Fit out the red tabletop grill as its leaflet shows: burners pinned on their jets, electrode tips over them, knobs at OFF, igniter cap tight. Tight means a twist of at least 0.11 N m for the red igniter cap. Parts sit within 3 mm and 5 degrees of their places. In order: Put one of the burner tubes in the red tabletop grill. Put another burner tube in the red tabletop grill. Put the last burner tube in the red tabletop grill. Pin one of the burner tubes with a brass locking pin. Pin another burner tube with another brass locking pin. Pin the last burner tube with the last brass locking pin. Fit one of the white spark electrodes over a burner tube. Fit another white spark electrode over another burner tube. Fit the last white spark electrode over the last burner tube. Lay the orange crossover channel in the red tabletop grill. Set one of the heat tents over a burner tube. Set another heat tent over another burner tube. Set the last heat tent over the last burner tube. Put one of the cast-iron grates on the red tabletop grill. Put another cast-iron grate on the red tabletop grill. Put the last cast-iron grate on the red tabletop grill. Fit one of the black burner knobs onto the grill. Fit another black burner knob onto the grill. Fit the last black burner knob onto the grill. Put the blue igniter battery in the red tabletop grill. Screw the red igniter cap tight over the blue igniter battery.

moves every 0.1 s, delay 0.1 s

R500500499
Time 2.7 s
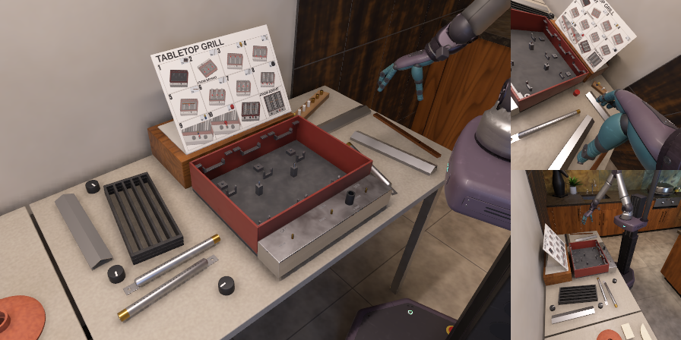C539 R609640514500600500414500551096t515488623i521606624m504606625r487607622l472604602e652515455

R489500494500501501500
R473501486499503502500
R457501479499505503500
R448501476499506503500e508506506
R445502475499506504500
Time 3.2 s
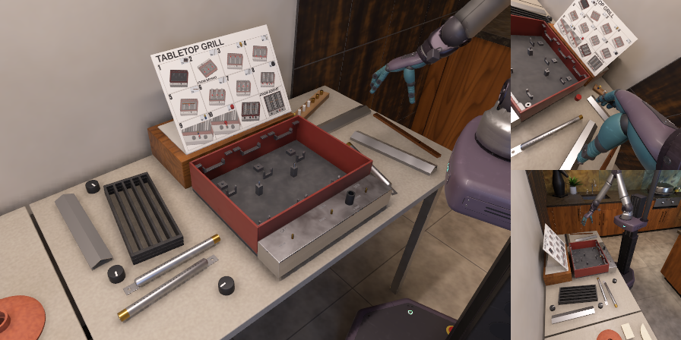C539 R600640510498600499416499554096t515488623i521606624m504606625r487607622l472604602e651515456

R446503474498506504500
R446502473498506504500e561556535
R446499474498507504500e555567542
R444497475499507505500e534566545
R443497476500507505500
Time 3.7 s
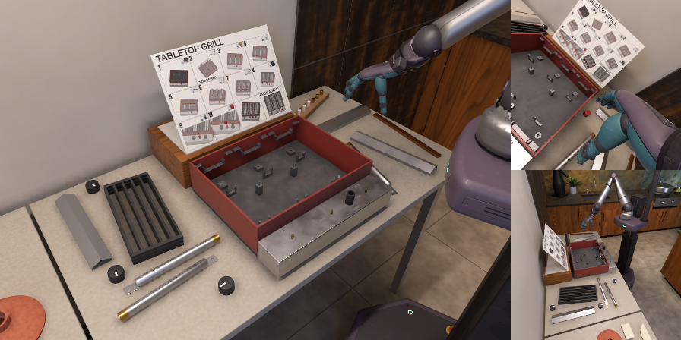C539 R576641498492600497422496562096t515488623i521606624m504606625r487607622l472604602e669535469

R442499475500507505500
R443500474500507504500
R444501473499507504500
R445500472499507504500
R456500477499505504500
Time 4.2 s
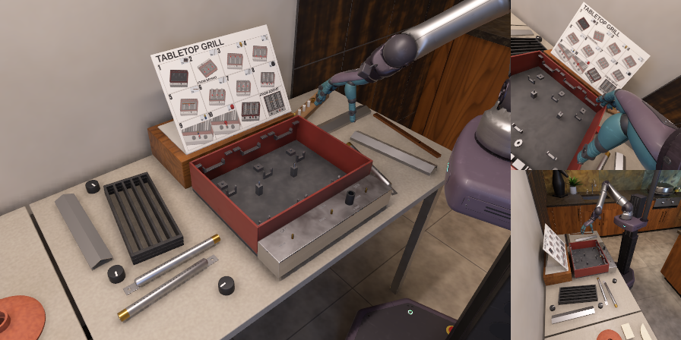C539 R553642489486599497428493569096t515488623i521606624m504606625r487607622l472604602e659552486

R472499485
hold
R498499497
R501499498500500500500
hold
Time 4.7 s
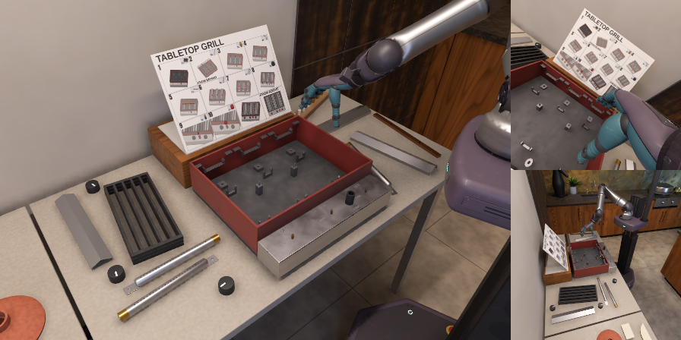C539 R545641485484599497430491571096t515488623i521606624m504606625r487607622l472604602e652555490

hold
R490498511502504504500
R480496523505508509500
R471495534506512512500
R467494539507513514500
R466494539507513514500
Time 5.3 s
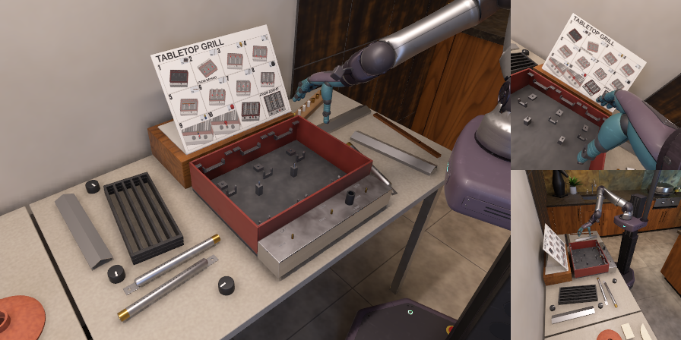C539 R539640493476597502438482576096t515488623i521606624m504606625r487607622l472604602e650560492

R467494538508513514500
R467494537508513514500
R467495537508513514500
R466495538508513514500
R467496538507514514500
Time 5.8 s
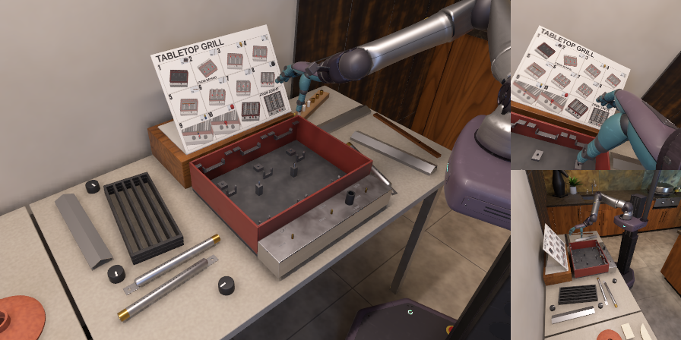C539 R524638509460590518457464583096t515488623i521606624m504606625r487607622l472604602e643574497

R467497536507513514500e458498502
R469497534507512513500e441457493
R477495525506509510500e445444489
R487494515e464460489
Re484482494
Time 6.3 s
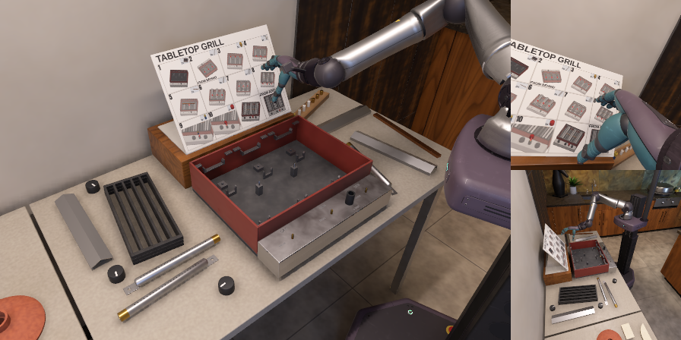C539 R512637524449580533478451584096t515488623i521606624m504606625r487607622l472604602e625570497

hold
hold
hold
R501500499
Ri501500500r500495501
Rm501500500r500472499l501485506
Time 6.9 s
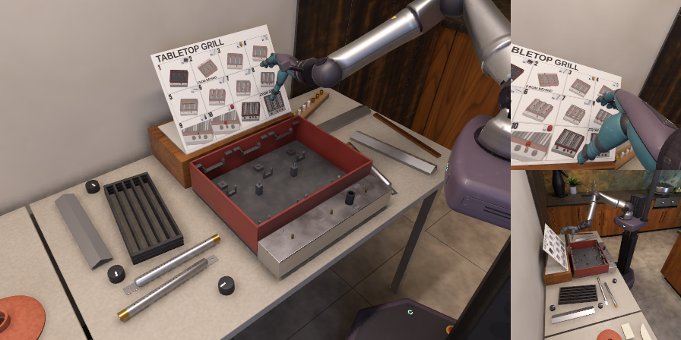C539 R511636525449579534480450584096t515488623i521606624m504606625r487606622l472604602e621566496

Ri502500500m502500500r501440477l505454502
Rr502440452l507436478
Rr504464447l506451454
Rr503491466l504479458
Rr500500487l501498479
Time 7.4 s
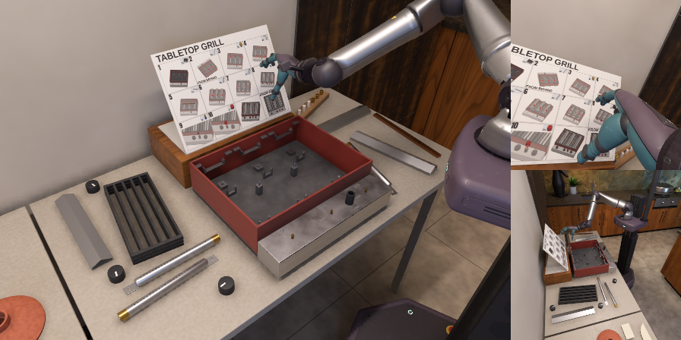C539 R511636525449579534480450584096t515488623i523606624m506606625r490540570l478537568e621566496

Rl500501493
R505500499499502500500t500502501i501499501m500498500l500501496
R514502500496507498500r500500499
R524505501492511495500i500496501m500499500
R530506503490514493500t500502501i500498501m500498500
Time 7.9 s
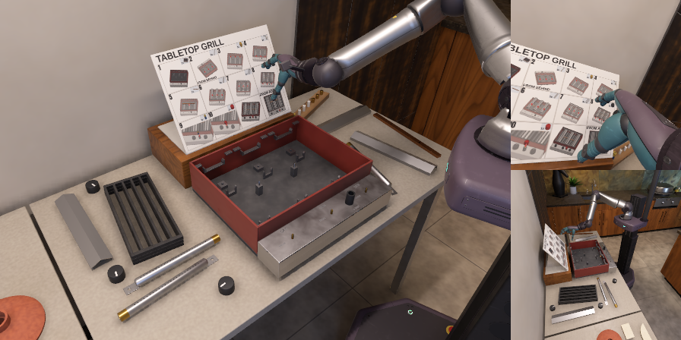C539 R513637525451580534482452586096t515490624i524603625m506605625r490540566l478539560e622565496

R532507504489515492500t500504501i500501500m500499500
R532507504489516492500t500510503i500501500m500496501r500500499l501500499
R532507505489516492500t500504500i500499499m500495500r500501500l501500500
R533507505488516493500i500497500
R534507505488516493500t500500499i500499499m500496499r500500501
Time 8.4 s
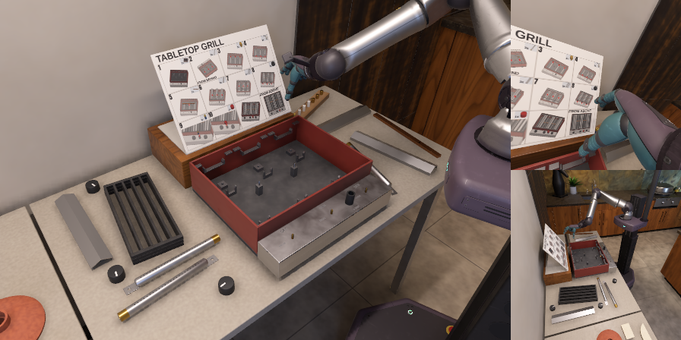C539 R527640527466589530498467595089t515496625i523599626m506600626r490540566l479539559e624561495

R535507505488516492500
R534508505489516492500m500496500
R533508505489516492500t499501499
R533508505489516492500t500503500i501509498m500496501e506501500
R533507505489516492500t500508501i500504499m500496500r500500499l500500499e507503501
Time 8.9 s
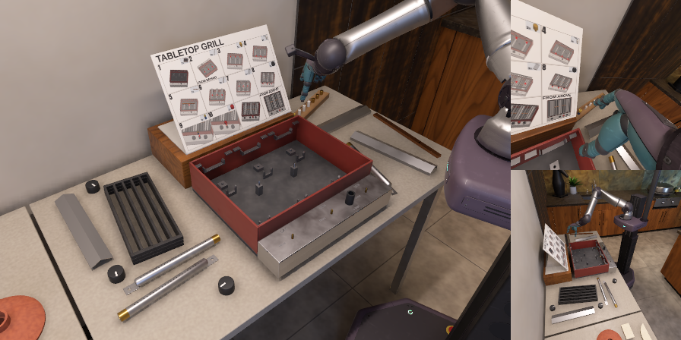C539 R542644529483597520519484597083t515498625i523596627m506595625r490540566l479539560e627558494

R534507505488516492500t500501500i500506498m501498500l499500500
R534508504488516492500t500502500i500493499m501498500l499500500
R534508504488516492500t500501499m500497500l500500501
R534508504489516492500m500497500r500500501l501500500
R531506505490514493500t499500500i500504499m500499500
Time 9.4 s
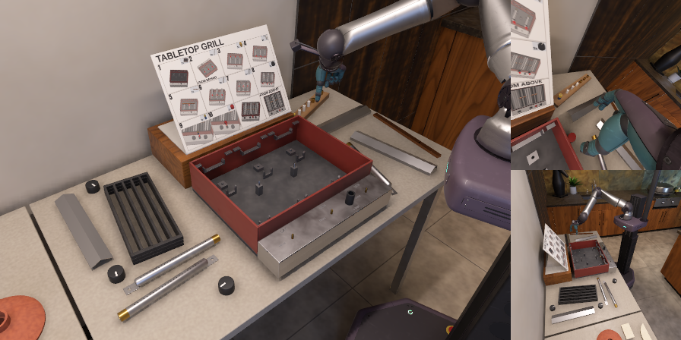C539 R555647530495600507537495593074t515502625i523592626m506591625r490540566l478539560e629559494

R521504503t500512500i500498500m500494499r500500499l501500498
Rt500503500i500499500m500499500r499500500l500500499
R504500499t501511500i500492501m500495500r500500498l500500499
Rt500495500i500497500m500503501r500500501l500500501
Rm500502500
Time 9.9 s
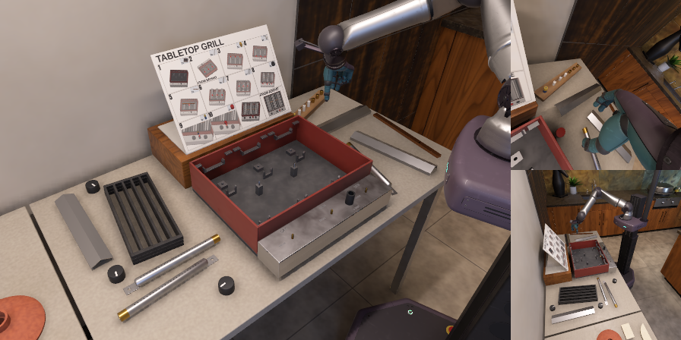C539 R562649531500600500546500589063t515511625i523589626m506586625r490540565l479539559e631560494

Ri500501499
hold
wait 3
R512509490500507500500t500501500i500498500m500499500e504507502
R524520482500514500500t500507500i500495500m500496500r500500498l500500499e506511504
R534530475500519500500t500503500i500497500m500498500r500500499l501500500e509515505
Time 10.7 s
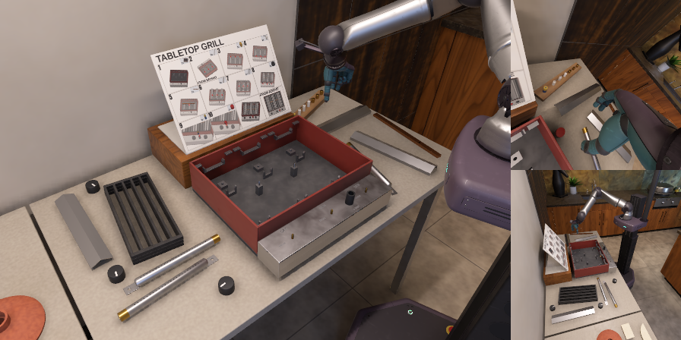C539 R562649530500600500547500588069t515505625i523589625m506589625r490540566l479539560e631560494

R538533473500521500500t501514499i500493500m500493499r500501498l500500498e509515505
R539534473500521500500t500502500i500497500m500498500r500500501l500500501e510517504
R539534472500521500500t500511499i500493500m500493499r500500499l500500499e511518504
R538535472500521500500t499496500i501500500m500500501r500500501l500500501e511520504
R538536472500521500500t500499500i501500500e511522505
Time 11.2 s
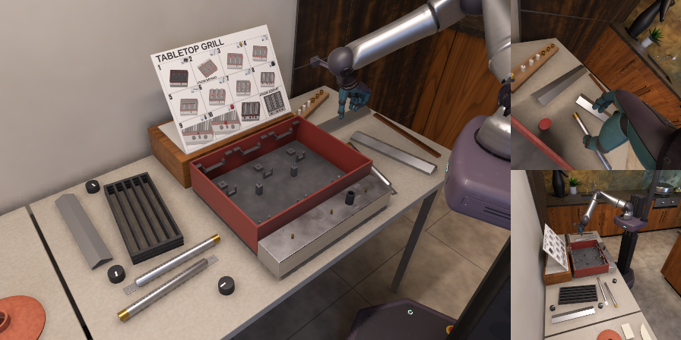C539 R576662520500600500569500572053t515514624i523582625m506583625r490540565l479539559e635566496

R537537473500521500500t500496500i500501500m500500501e511524504
R536537473499521500500t500499500m500499500e512526504
R537537473499521500500t500505499i499497500m500497499e514527502
R536534473500520499500t500501500i500499500m500499500e515525502
R527524480500515499500t500506500i500497500m500497500
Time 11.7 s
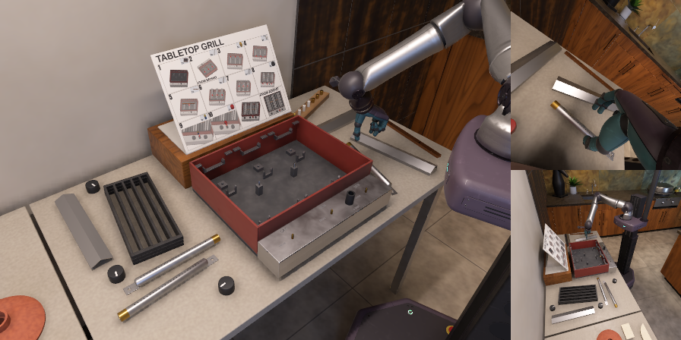C539 R592679508500600500589501546051t515515624i523580625m506581625r490540566l479539559e641578498

Rt500498500i500499500m500499500
Rm500499500
Rt500497500
hold
hold
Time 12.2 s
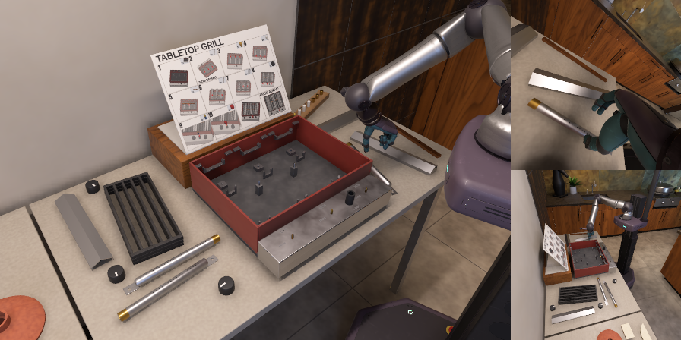C539 R598684505500600500593500537050t515514624i524579625m506579625r490540566l478539559e643580498

R500513499t500503500i500499500m500499500
R500527500t500510499i500496500m500495499r500500499l500500499
R499539499t500505500i500498500m500498500r499500500l501500500e490528503
R498541499t501514498i500493499m500493498r500500498l501500498
R498534499t500501500i500498500m500499500r500500501l500500501
R499525499t500507499i500495499m500496499r500500498l500500498
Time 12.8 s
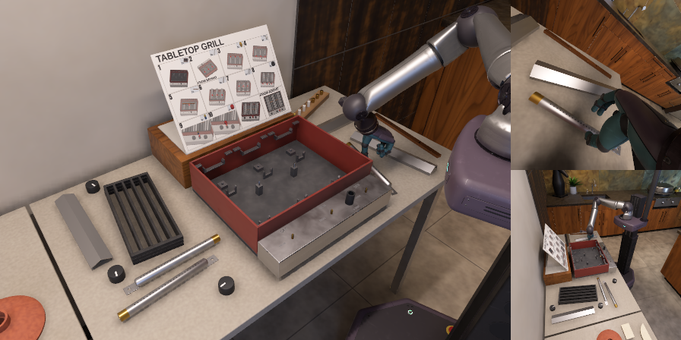C539 R597694505501600500593500537039t515522624i523575625m506576625r490540565l479539559e640587499

R499518499t499493501i500501500m500501501r500500502l500500501
R500514499i500501500r500500501
R500510499i500502501
hold
hold
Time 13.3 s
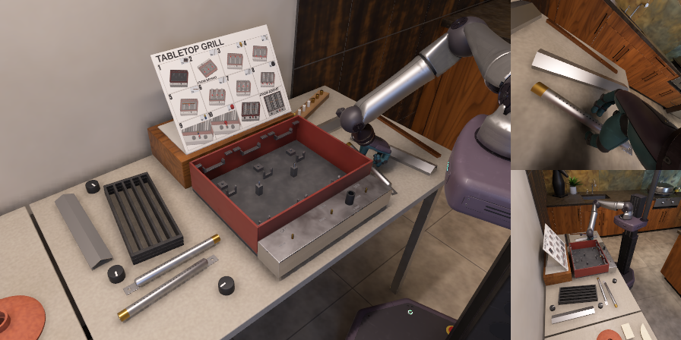C539 R597702505501600500593500537040t515520624i524574625m506574625r490540566l479539559e637593499

hold
hold
Rt500505500i500495500m500496500
hold
Ri500495500m500496500
Rt500504500i500495500m500496500
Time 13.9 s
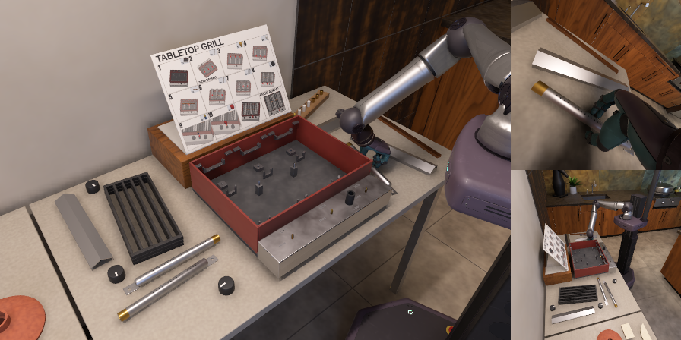C539 R597703505500600500593500537032t515523624i524570625m506571625r490540566l479539559e637593499

Rt500503500i500495500m500496500
Rt500503500i500495500m500496500
Rt500503500i500495500m500496500
Rt500503500i500499499m500496500
Rt500504500i500500499m500496500
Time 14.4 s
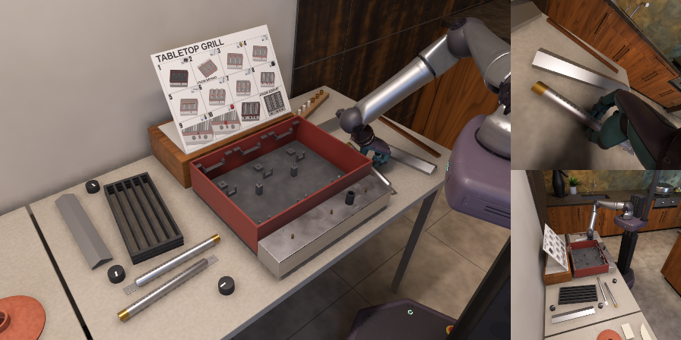C539 R597703505500600500593500537021t515528624i524563626m506564625r490540566l479539559e637593499

Rt500504500i500501500m500496500
Rt500503499i500498500m500499499
Rt501513496i499493498m500494497r500500498l500500498
Rt503523492i498488496m499489495r500500497
Rt503526490i498487495m499487494l501500497
Rt503526490i498487496r500500497
Rm500487495r500500497l501501497
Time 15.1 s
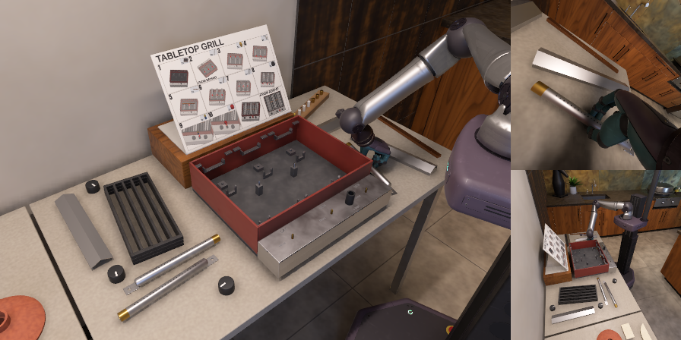C539 R597703505500600500593500537017t515531624i523563625m506563625r490540563l479539557e637593499

R501498499
R500493499r500500497l500500498e504498500
R500487499l500500498e506495500
R500482499r500501497
R501479499
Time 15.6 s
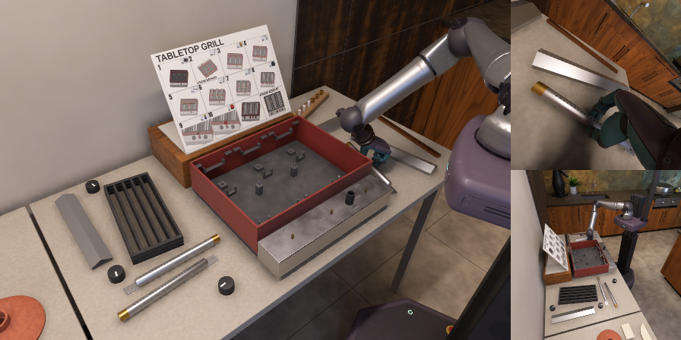C539 R596701505500600500593500537017t515531624i523563625m507563625r490540559l479540553e638592499

R501476498m498487494l500501498
R501473499r499501498
R500470499e507481499
R499470500
R499478499r500502499l500501500
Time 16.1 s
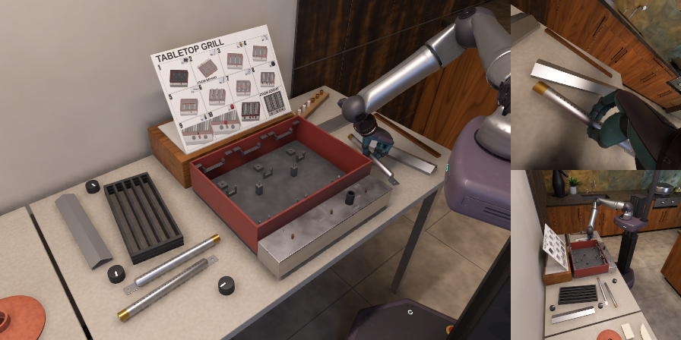C539 R597692505500600500593500537017t515531624i523563625m505562625r490542556l478541551e640586499

hold
R500495499
hold
hold
hold
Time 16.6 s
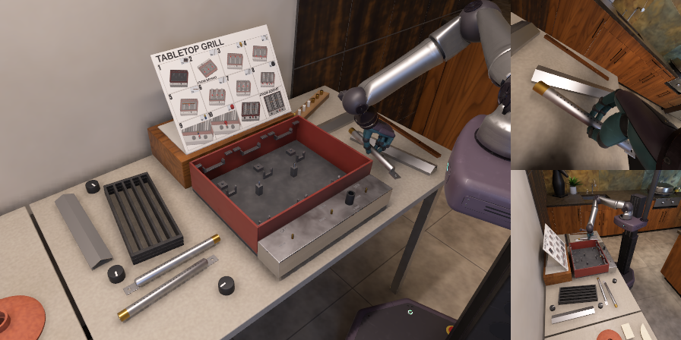C539 R596687505500600500593500537017t515531624i523563625m505562625r490543556l478542551e641582498

R500479499t502525490m500487494
R500459499e510473496
R500442499e514462493
R500441499500499500500e515462491
R497456499500493500500e508469493
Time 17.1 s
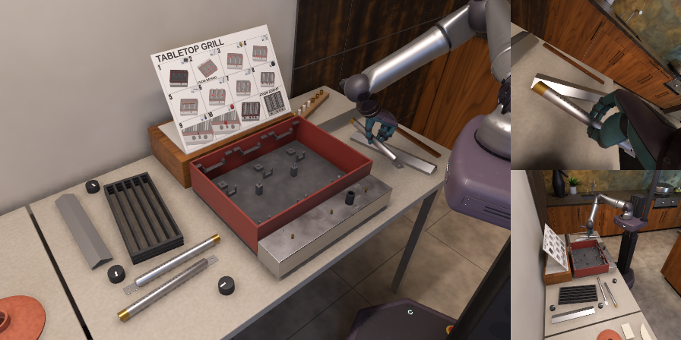C539 R596672505500600500593500537016t515531624i523563625m506562625r490543556l478542551e644573497

R493473498500486500500e502479495
R490487497500481500500e498487498
R489493496500479500500e497490498
R489495496500478500500e497491498
R489496496500478500500e498491498
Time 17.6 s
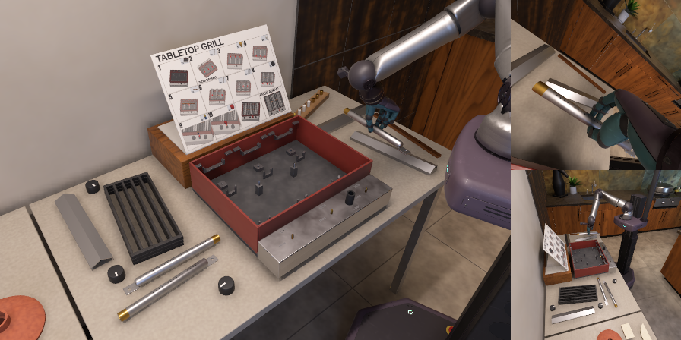C539 R592665504500600500582500558016t515531624i523563625m506562625r490543556l478542551e644566495

R489495496500478500500e499491497
R489495496500478501500t501525491e499491497
R489495495500478501500e501491497
R489495496501478501500e501490497
R489496496501478500500e501491497
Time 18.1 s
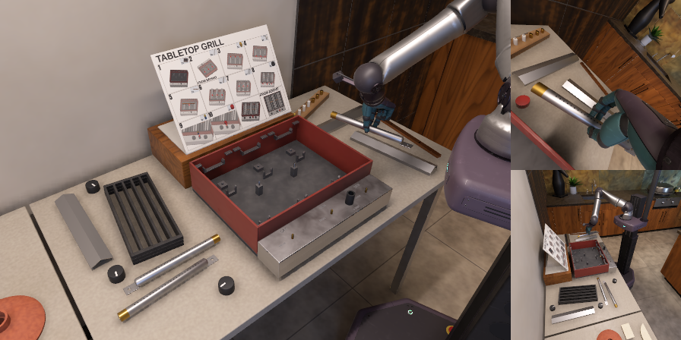C539 R588664503500600500560500580017t514531624i523562625m506562625r490543556l478542551e644562494

R489497496500478500500e502492497
R489497497500478500500e503493497
R489498497500478500500e504493497
R489498497500478500500e505493497
R489498496500478500500
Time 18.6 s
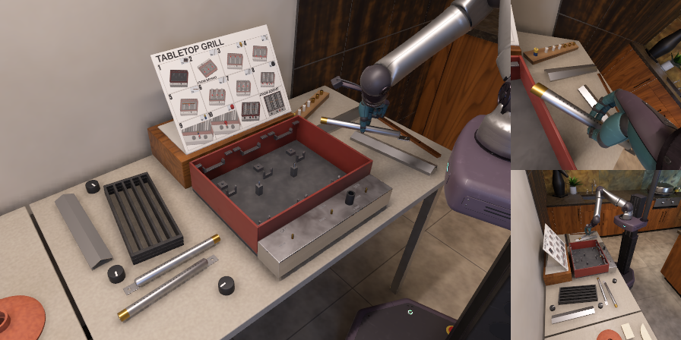C539 R583663503501600500533500594017t514531624i523562625m506562625r490543556l478542551e645560493

R489498497500478501500
R488498497500478501500
R488498497500478501500
R488498496501478500500
R489498496501478500500
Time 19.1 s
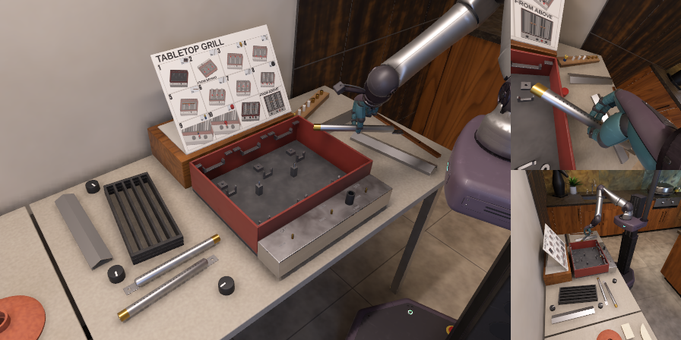C539 R578663502500600500506500600017t514531624i523562625m506562625r490543556l478542551e647557492

R489498496500478500500e508496496
R488498496500478500500
R488498497500478501500
R487498497500478501500
R489498497500479501500
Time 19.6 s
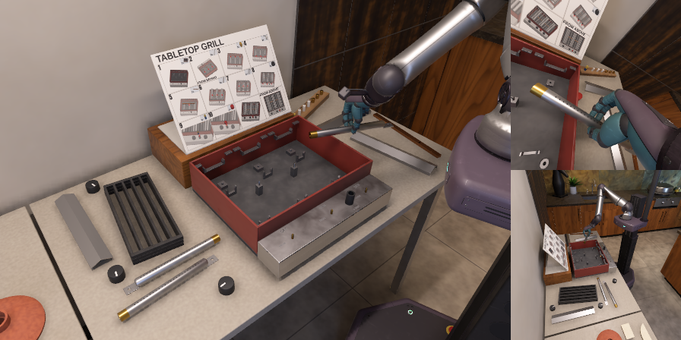C539 R573663501500600500475500597017t514531624i523562625m506562625r490543556l478542551e649555490

R492498497500484500500
hold
R499499499
hold
hold
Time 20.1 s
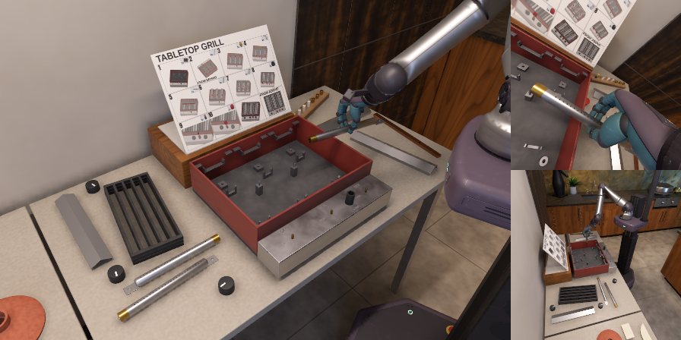C539 R571662500500600500459500591017t514531624i523562625m506562625r490543556l478542551e651553489

hold
R497499498500494500500
R493499497500487500500
R490498497500481500500
R489498497500478501500
R489498497500478501500
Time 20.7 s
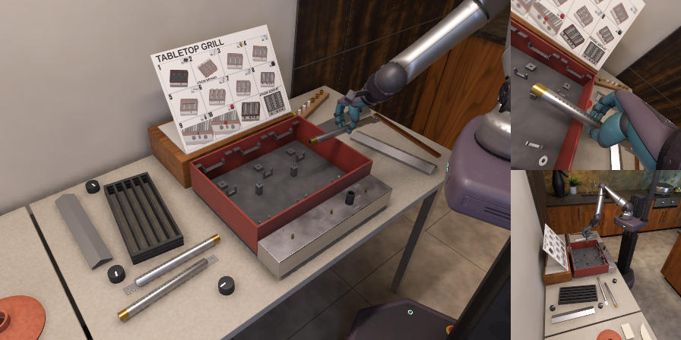C539 R569663500501600500449500586017t514531624i523562625m506562625r490543556l478542551e651553489

R489498497500478501500
R489498497500478500500
R489498497500478500500
R489498497500478500500
R488498496500478501500
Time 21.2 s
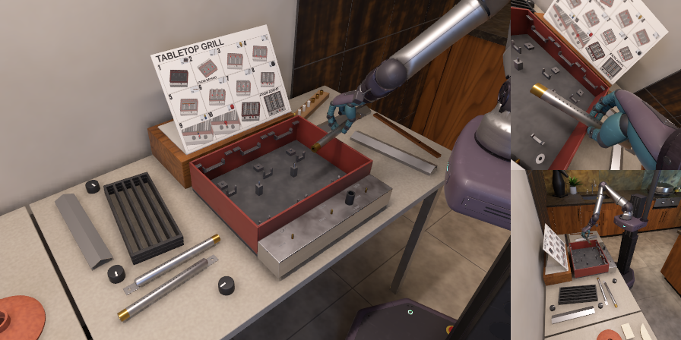C539 R564662499500600500425500567017t514531624i523562625m506562625r490543556l478542551e650549487

R489498496500478501500t503525490
R489498496500478501500
R489498496500478500500
R488497497500478500500
R488497497500478500500
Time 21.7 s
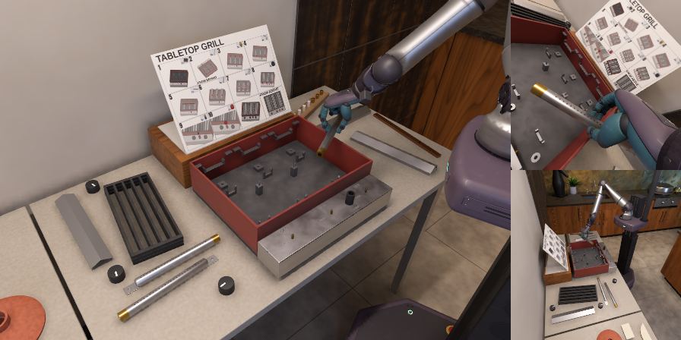C539 R559662498500600500407500538016t514531624i523562625m506562625r490543556l478542551e642543486

R489497497500478500500
R489498497500478500500
R489498497500478500500
R489498497500478500500
R489498497500478500500
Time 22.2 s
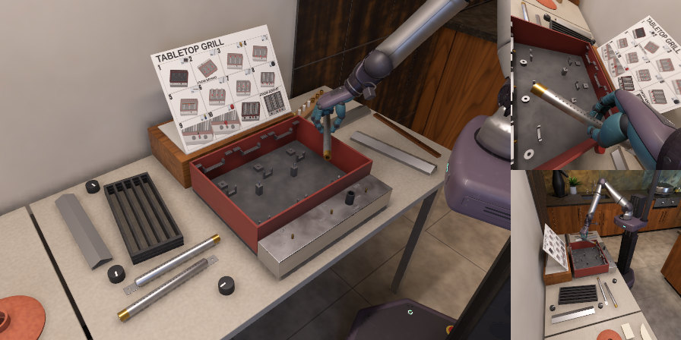C539 R554662497500600500400500508016t514531624i523562625m506562625r490543556l478542551e629538483

R489498497500478500500e469497495
R489499497500478500500e467498495
R489498497500478500500e466499494
R489499497500478500500e467501494
R492503497500478500500e471506498
